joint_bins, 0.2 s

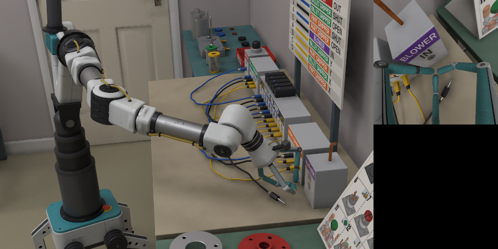R joints 112 98 -113 52 -65 49 -60, 482 -881 35, 57 -19 -80, -82 -16 -55, 9, tips 0 -11 168, 9 6 168, -10 5 168. Torso joints 249. Base. Camera -253 -1905 877, 33 83 -45, 91 -40 -6

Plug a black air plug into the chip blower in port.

128 127 128 127 129 128 128 12 128 128 128 128 128 128 128 128 128 128 128 128 128
